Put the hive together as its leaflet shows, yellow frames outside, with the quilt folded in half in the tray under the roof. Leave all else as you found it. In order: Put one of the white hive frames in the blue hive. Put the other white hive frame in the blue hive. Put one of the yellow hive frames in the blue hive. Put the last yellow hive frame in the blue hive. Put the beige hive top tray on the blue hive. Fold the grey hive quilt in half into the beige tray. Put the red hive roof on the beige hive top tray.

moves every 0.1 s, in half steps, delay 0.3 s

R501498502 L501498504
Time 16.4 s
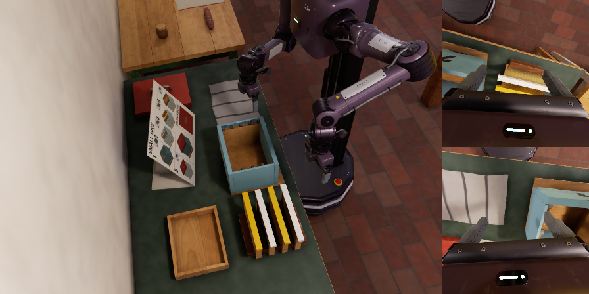C553 R502828557500600500537500407110e547806629 L559812455500600500537500407110e620704472

hold
L501502504501500502500
L498506507503500503500e503516495
L495508512508500504500e506526492
R503500503 L493514517510502505500e503532491
L488520521513504507500e507540489
L483524526515504508500e505548488
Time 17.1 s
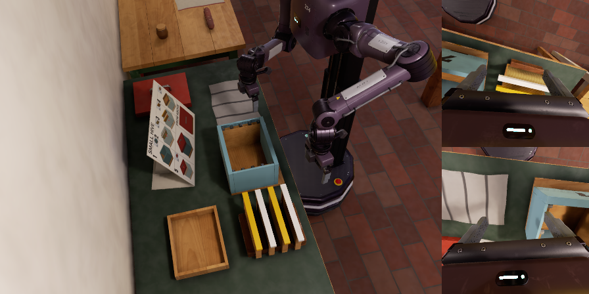C553 R502828557500600500537500407110e546806629 L559813455499600501537502407110e621705472

L477526532515506508500e498554486
L468528539518508509500e495560485
L460530546520512511500e486564483
L453530552521516512500e480566483
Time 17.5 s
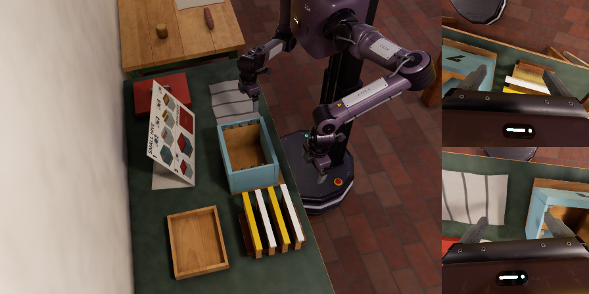C553 R503828557500600500537500407110e547806629 L556818459494599511535512407110e623713470

L445528559521518512500e472566484
L436522564521522512500e459566483
L433518569519526513500e448560483
L428512571517532514500e438552488
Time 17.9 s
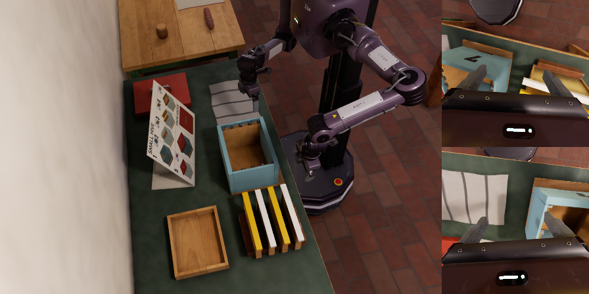C553 R502828557500600500537500407110e547806629 L547825468489596527525529407110e620726467

L426506571512536513500e423544488
L427502569508540512500e418532492
L429498560505546515500e410518494
L432498551499552517500e403506499
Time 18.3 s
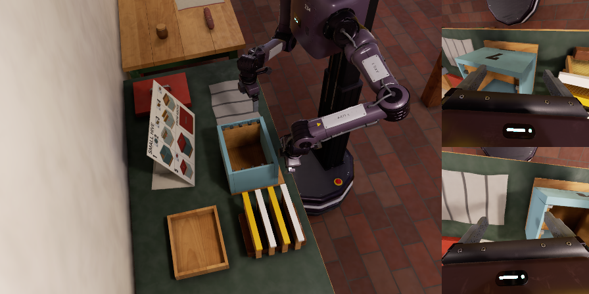C553 R502828557500600500537500407110e547805629 L532829482486589543503544410110e609739464

L422500552494560523500e397498505
L427504535488566523500e399488511
L433496515482568524500e406474515
L441492498479570526500e416464520
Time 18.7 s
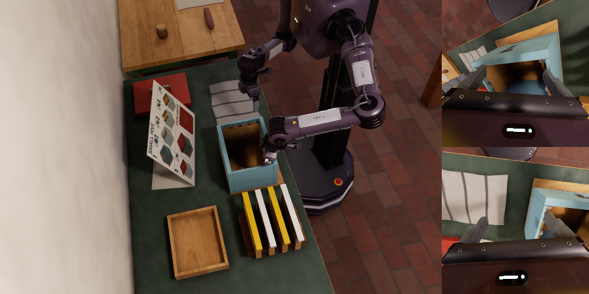C553 R503828557500600500537500407110e547806629 L517829494493587549468544416110e591743462

L445490484474568525500e421460522
L447486472472564519500e424454526
Re499500496 L450480467471560515500e434452529
L451472463473552513500e444454530
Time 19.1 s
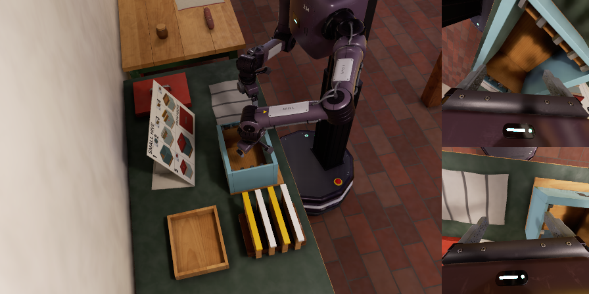C553 R502828557500600500537500407110e547806629 L500829498501592539424526441110e569738465

L457472463474546510500e453458529
L466474465477540507500e464464526
L472472469481532506500e470470524
L478474476485524505500e477476520
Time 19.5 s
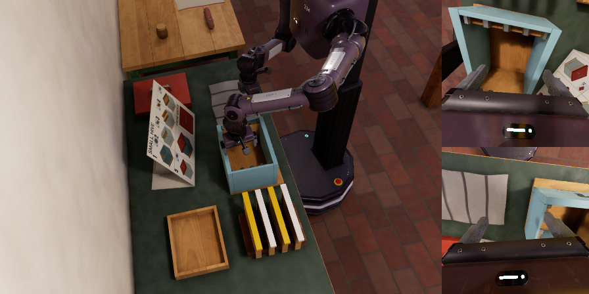C553 R502828557500600500537500407110e547805629 L489825491503598518403507478110e556727471

L485480484489516504500
L491488492492508502500
L497496499
hold
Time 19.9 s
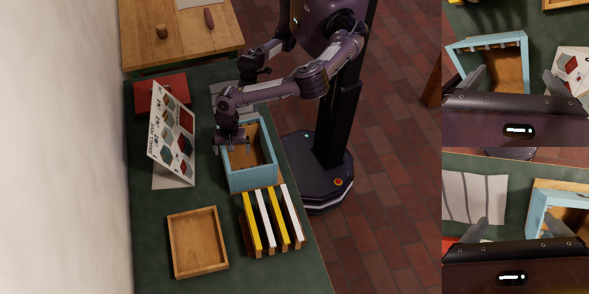C553 R502828557500600500537500407110e547806629 L482820483501600503400501503110e550720476

hold
hold
hold
L504496505
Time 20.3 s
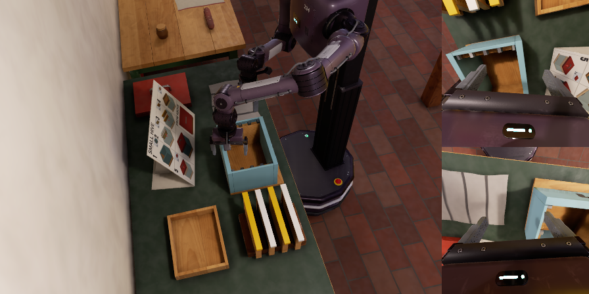C553 R502828557500600500537500407110e547806629 L481819482500600500400500507110e549719476

L504496507
hold
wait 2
R498498501499500503500
R491494499498498507500
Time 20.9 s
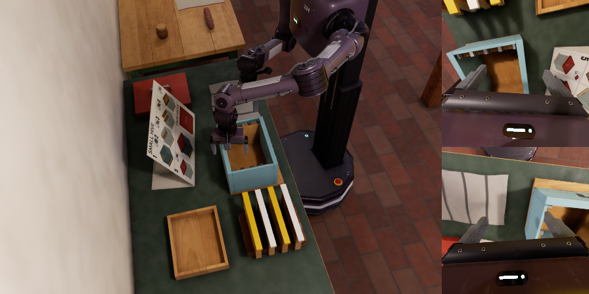C553 R502828557500600500537500407110e547806629 L481819482500600500400500507110e550719476

R481488493496494514500
R471480486494492521500
R461472481492488528500
R454464474490484535500
R453456469487482540500
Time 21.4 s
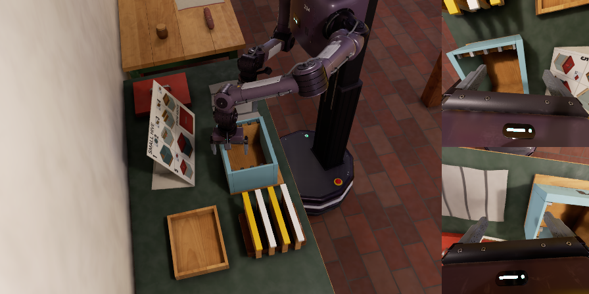C553 R500827556495600499539501408110e544806630 L481819482500600500400500507110e550719476

R454450466486478544500
R459448463485472547500
R465446463485466545500e424470532
R475450466486462544500e423462535
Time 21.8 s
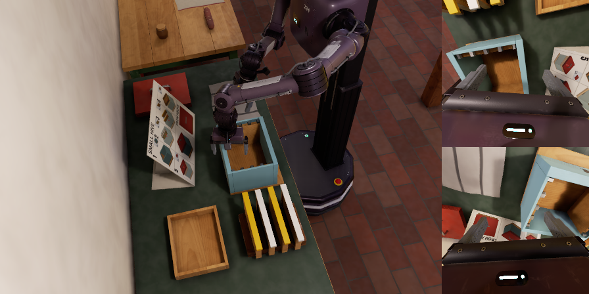C553 R490820550470595490548505412110e532804634 L481819482500600500400500507110e550719476

R487458471490458541500
R495472483494456535500
R502486499499454530500e421428556
R503504518505456522500e429422556
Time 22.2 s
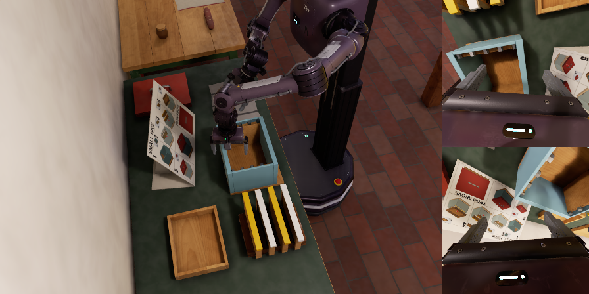C553 R482808541445578469564516425110e514797642 L481819482500600500400500507110e550719476

R504520541513458515500e439416559
R501536565519462507500e451408565
R496546587525470499500e463406568
R492548609529478493500e477408566
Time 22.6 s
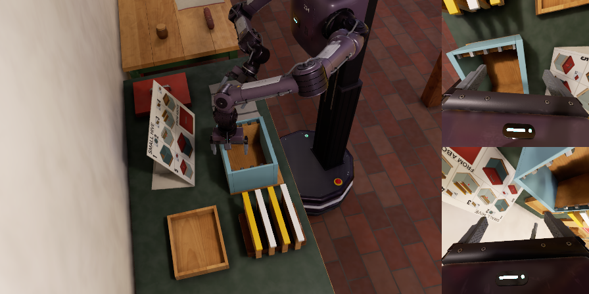C553 R482805540442564450580533450110e496781653 L481819482500600500400500507110e550719476

R492548630534486487500e487408567
R493544645534496481500e500412567
R495534652533504477500e513418567
R504526654532510475500e522428562
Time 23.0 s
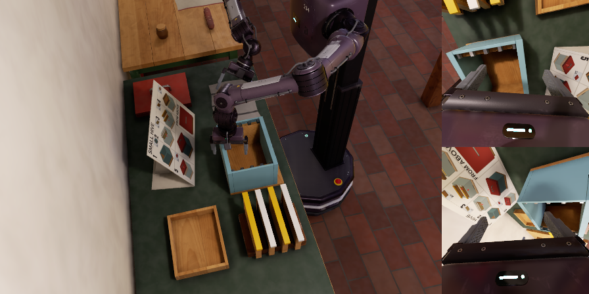C553 R481814557453572449588540476110e487761668 L481819483500600500400500507110e550719476

R513518649530516474500e529440558
R524510637527520473500e530450549
R532504624523522472500e536460541
R538500610519524473500e537470539
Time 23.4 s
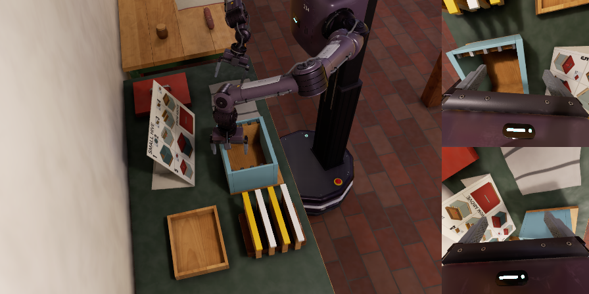C553 R480822590466589469594531484110e490743684 L481819483500600500400500507110e550719476

R542496594516524476500e536480535
R542494575514522477500e527488527
R541494558511518480500e525490519 Le495500504
R537496545507516483500e519494515
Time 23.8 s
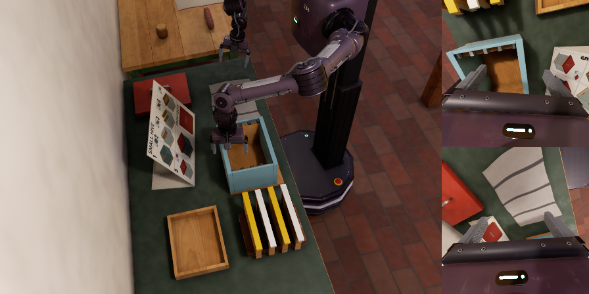C553 R486824617482598489595515473110e499734696 L481819483500600500400500507110e550719476

R529496533505512488500e514496510
R521494521504508492500
R514496510503504495500
R506498505501502497500
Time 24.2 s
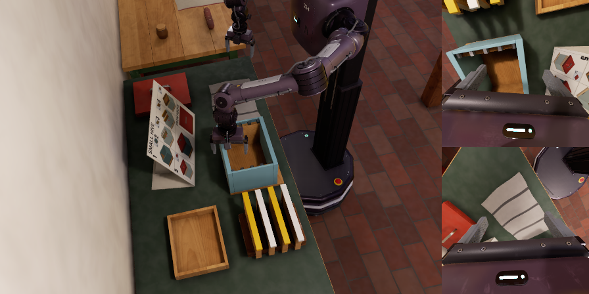C553 R494823631496600498591503460110e507732702 L481819483500600500400500507110e549719476

R503500501
hold
hold
R502498499
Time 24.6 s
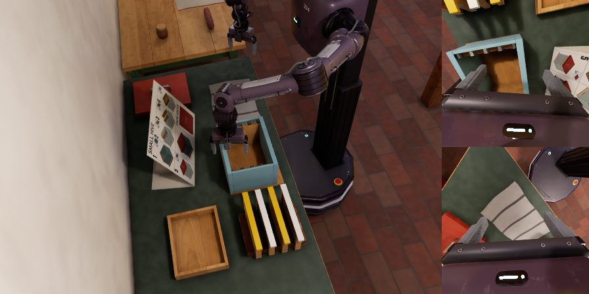C553 R497822634500600500590500456110e509731703 L481818483500600500400500507110e549719476

hold
R504498499
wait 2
R503498501
B503504506
B510514520
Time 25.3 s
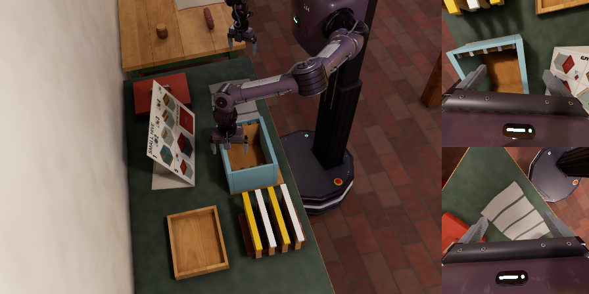C553 R497822634500600500590500456110e509731703 L481819483500600500400500507110e550719476

B518528537
B524539551
R502496480 B527545559
B527545559
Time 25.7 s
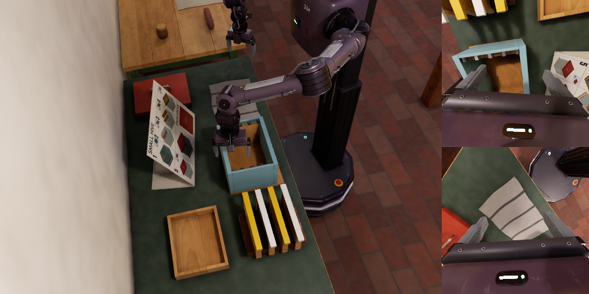C553 R495822628500600499591500459110e505731698 L485817476500600499400500503110e552719472

B524539552
B518528538
B509514520
hold
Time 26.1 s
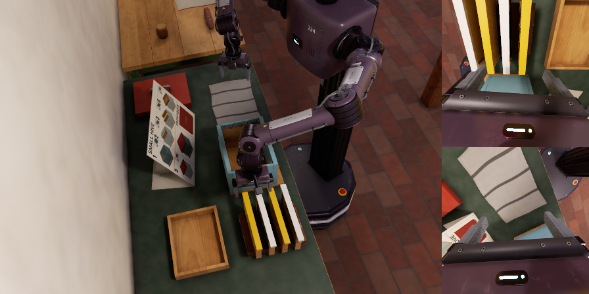C553 R487822585500600501597500476110e485731660 L504820433500600501401501485110e570719447

hold
hold
hold
hold
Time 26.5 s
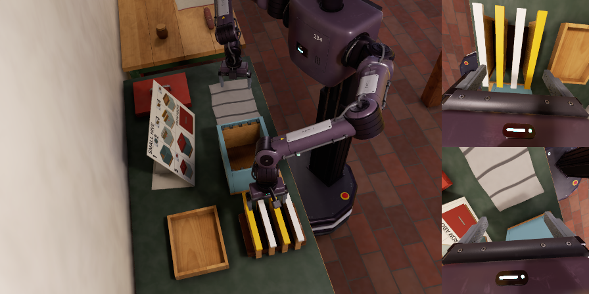C553 R488822575500600500598500481110e481732646 L512818425500600500402500480110e580719436

hold
hold
hold
hold
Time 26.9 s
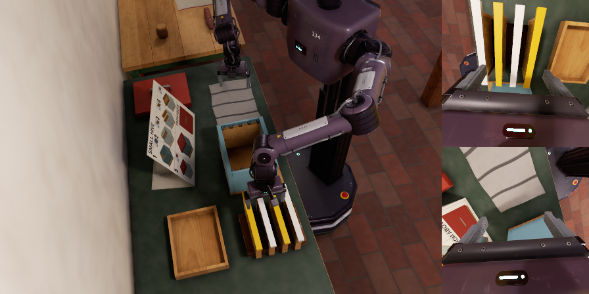C553 R487822575500600500598500481110e480731645 L511819425500600500402500480110e579719437

R501500504500500500460 L501500504500500500460
R502500499500500500460 L502510499500500500460
R501498497500500500460 L502520499500500500460
L502524499
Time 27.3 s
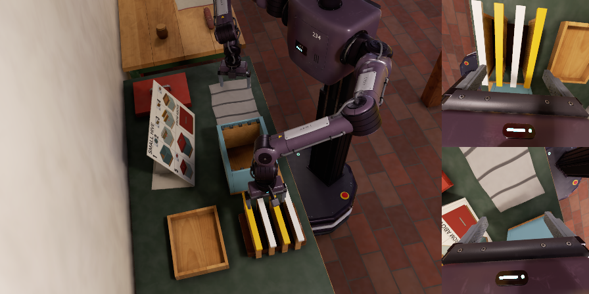C553 R487822576500600500598500481110e480731645 L512818425500600500402500480110e579719437

L504526501500500500460
R503500501500500500460 L503526501498500501460
R503500501500500500460 L503526501498500501462
R503498501500500500462 L503526501
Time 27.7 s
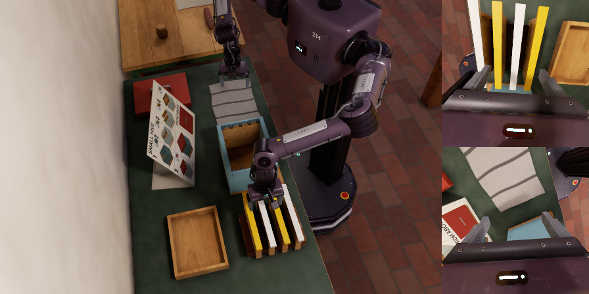C553 R487822575500600500598500481094e480731645 L511823425500600500402501480087e578721437

R503498501 L501528502
L501528502
L503528501
L504530501
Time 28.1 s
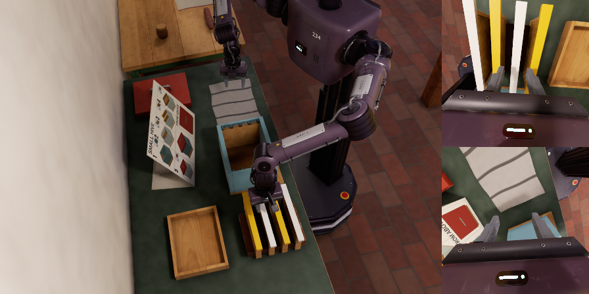C553 R487822575500600500598500481056e480731645 L511829425501600500402500480042e577724437

L503532501
L503540501
L503546501
L503542501e487536506
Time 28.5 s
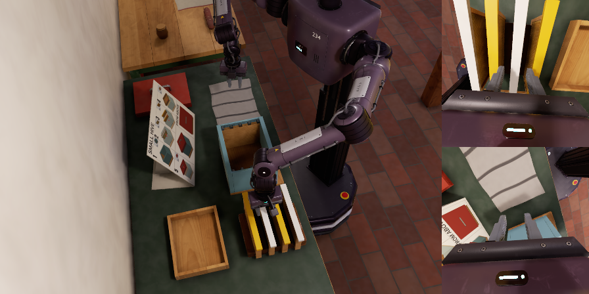C553 R487822575500600500598500481035e480731645 L511836425500600500402500480042e575728437

L503532501e491534505
L503516501e493518504
hold
hold
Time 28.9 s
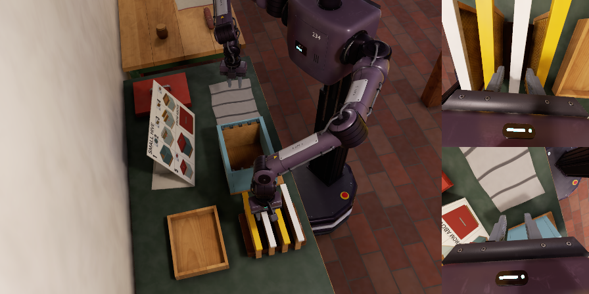C553 R487822575500600500598500481035e480731645 L511846425501600500402501480042e573734438

L503498501501502502460
L502498499501502502460
L502498499500500500460
hold
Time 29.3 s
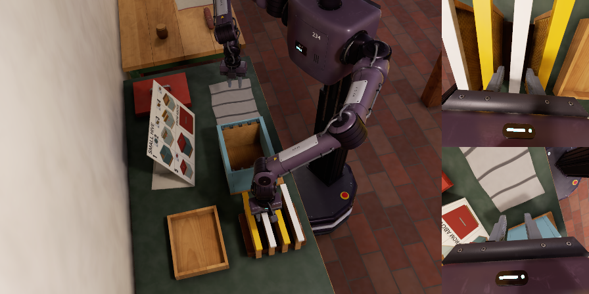C553 R487822575500600500598500481035e480731645 L511847426500600500402500480042e573736439

L503500501500500500460
hold
hold
hold
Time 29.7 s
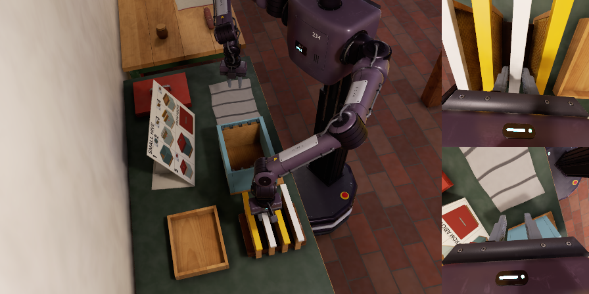C553 R487822575500600500598500481035e480731645 L511847425500600500402500481022e573736438

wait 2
L503484501
L503464501
L504434499
L504408501
L503396503
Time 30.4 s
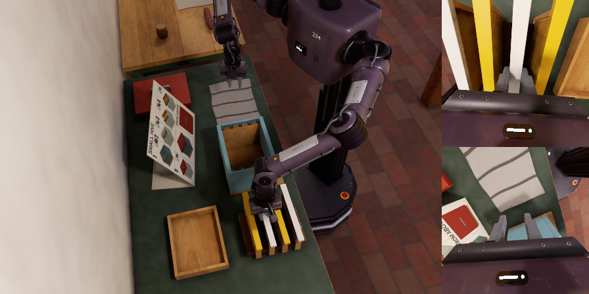C553 R487822575500600500598500481035e480731645 L511846426500600500402500481021e574736438

L500394506
L499396517e506446505
L495402531
L491414551
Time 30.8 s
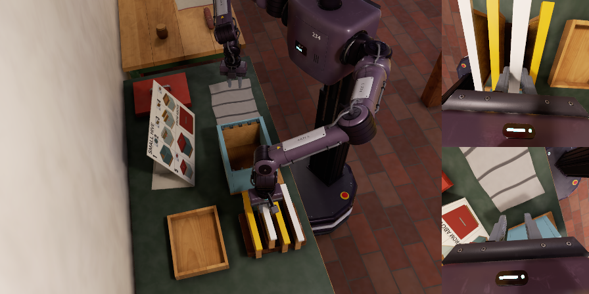C553 R487822575500600500598500481035e480731645 L511828426500600500402500481021e579727436

L484428570e484452517
L481448586e473458521
L480466596e466462525
L477484601e460474527
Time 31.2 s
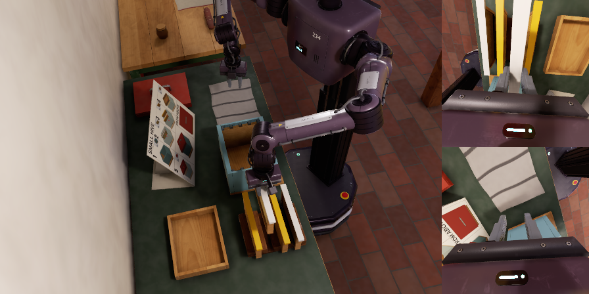C553 R487822575500600500598500481035e480732645 L510807432500600500402500481021e581716437

L477494601e456488526
L478498603
L478498603
L479500601e447486539
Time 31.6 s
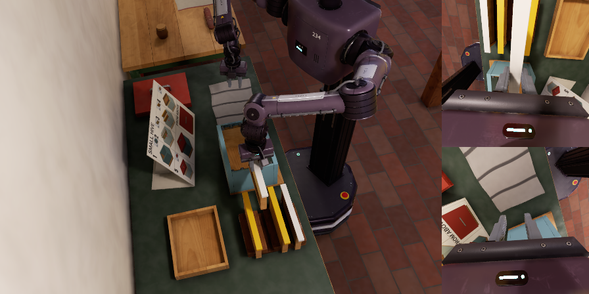C553 R487822576500600500598500481035e480731645 L504799452500600499402500481021e575707442

L479500601e444482549
L479498601e445496546
L479502601e445508546
L480508596e445512551
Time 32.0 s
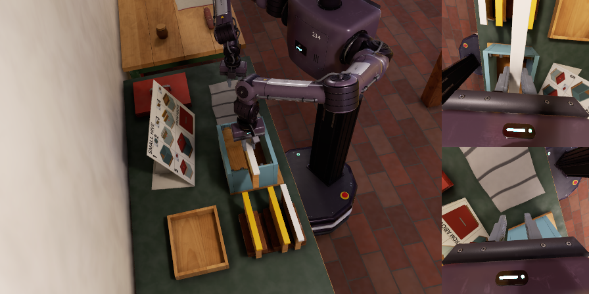C553 R487822575500600500598500481035e480731645 L499799475500600500402500481021e564706449

L482514589e450514549
L488518562
L494518533
L501512510
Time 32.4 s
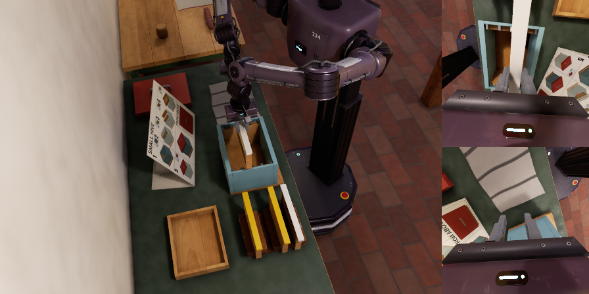C553 R487822576500600500598500481035e480731645 L493800497500600499402500481021e552706459

L504504501
hold
hold
hold
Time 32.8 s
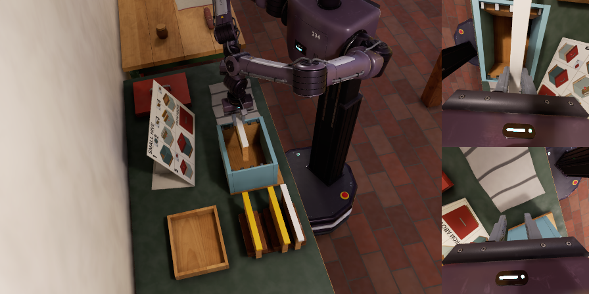C553 R487822576500600500598500481035e479731644 L491804507500600500402500481021e547708464

hold
L503498497
L505498494
L505498494
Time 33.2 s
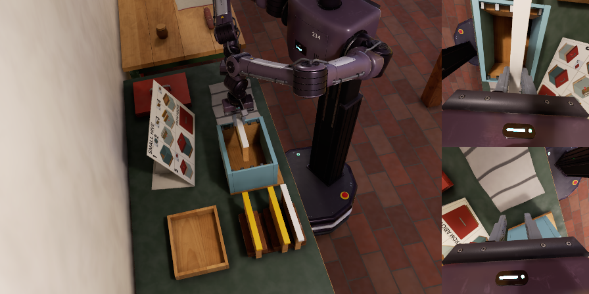C553 R487822576500600500598500481035e480731645 L491804507500600500402500481021e547709464

hold
hold
hold
L504512501
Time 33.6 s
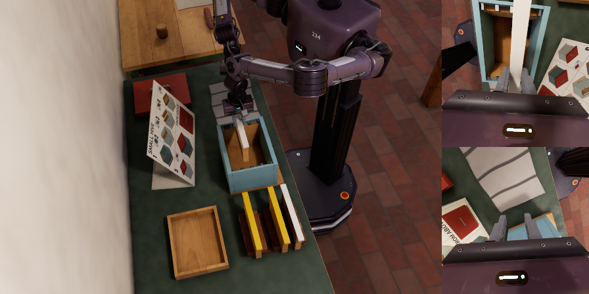C553 R487822576500600500598500481035e480731645 L491804506500600500402500481021e547709464

L506532500
L506562500500502500500
L504586499
L504598499
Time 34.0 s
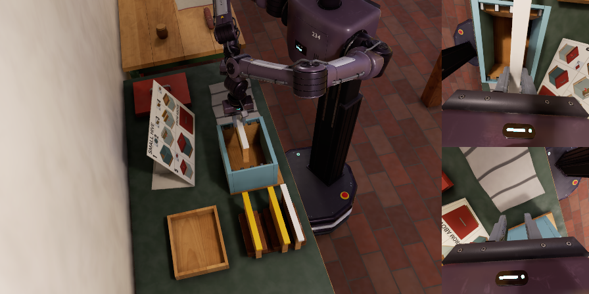C553 R487822576500600500598500481035e480731645 L491806506500600500402500481021e547709464

L502596499e481556512
L504580501e485544513
L504562501e488536514
L504544499
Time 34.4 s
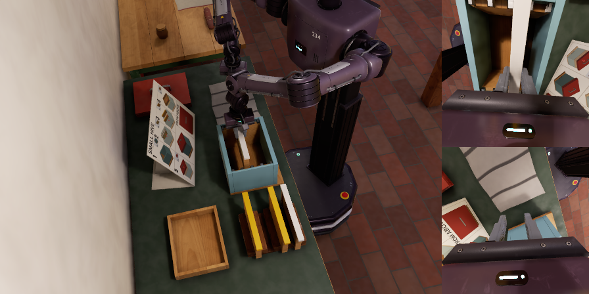C553 R487822575500600500598500481035e480731645 L492826506501600500402501482021e544720465

L504530499
L504524499
L502520499
L504512499
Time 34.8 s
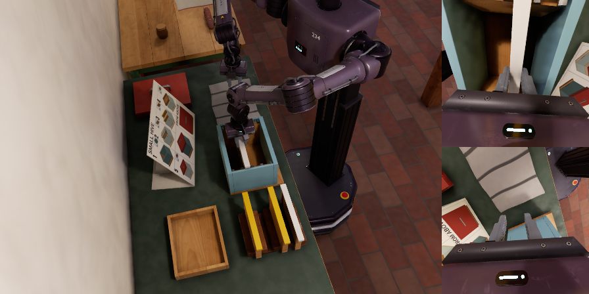C553 R487822576500600500598500481035e480732645 L492839506500600500402500482021e541728467

hold
hold
L502498499
hold
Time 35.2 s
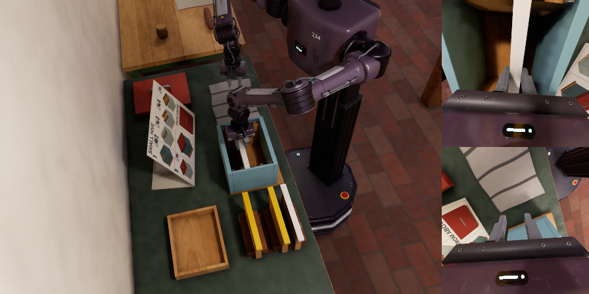C553 R487822576500600500598500481035e480732645 L492842506500600500402500482021e540731468

hold
hold
L504498501500500500510
L504498501500500500507
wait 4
L502494499
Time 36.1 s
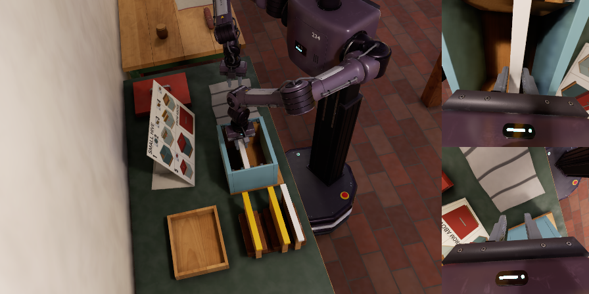C553 R487822576500600500598500481035e480732645 L492842506500600500402500482031e540731468

L503480497
L509464489501500502514
L522446468
L535444445
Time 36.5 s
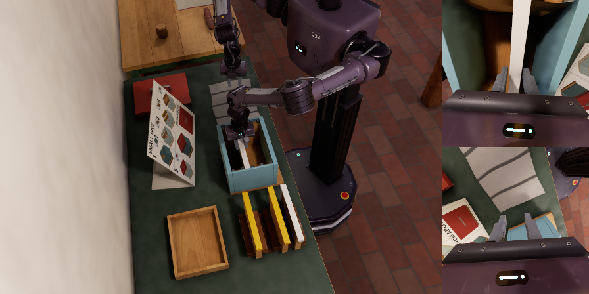C553 R487822576500600500598500481035e480732645 L492841506500600500402500482028e540731468

L548464426
L555484414e554476445
L556496409499498498500e557478449
L554498412
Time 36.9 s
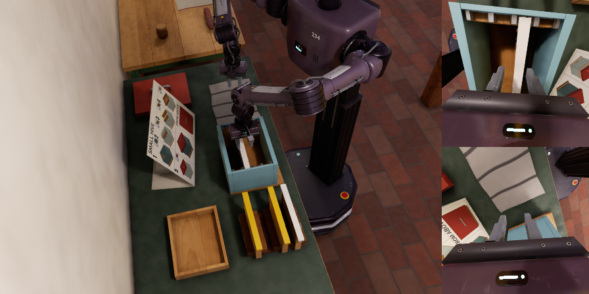C553 R487822576500600500598500481035e480732645 L497831497499600500402499482042e546723460

L554498412
L556500411
L556500411e572508457
L556498409e581520456
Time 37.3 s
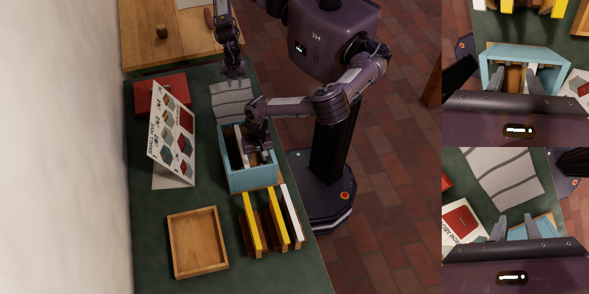C553 R487822575500600500598500481035e480732645 L508830478500600500402500481042e560719448

L556500409e582524462
L556500409
L556500411e573514479
L552502412e568518483
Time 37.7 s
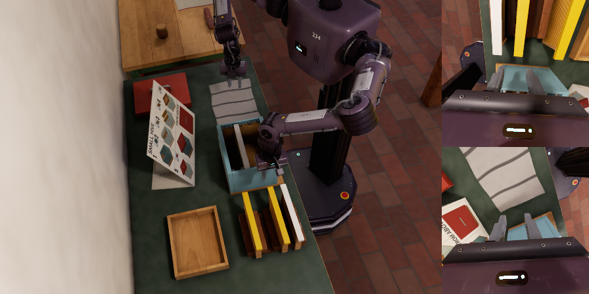C553 R487822575500600500598500481035e480732645 L520830458500600500402500481042e577720438

L552510417e557522488
L545518429e542522493
L529524458e522520497
Re495500497 L511520480e504514499
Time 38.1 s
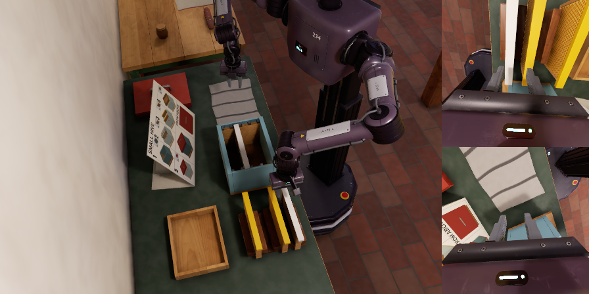C553 R487822575500600500598500481035e480732645 L532830438500600500402500481042e595724432

L503510495
hold
L503500503
hold
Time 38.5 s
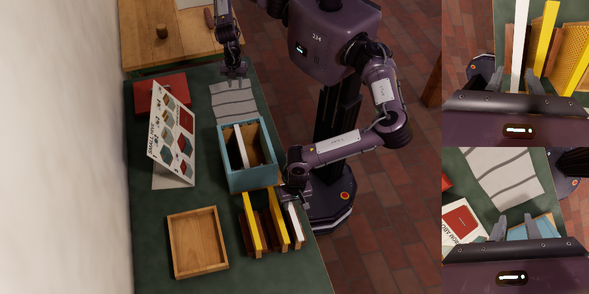C553 R487822575500600500598500481035e480732645 L537835429500600500402500481042e601728432

hold
L503512501
L501524502
L501536502
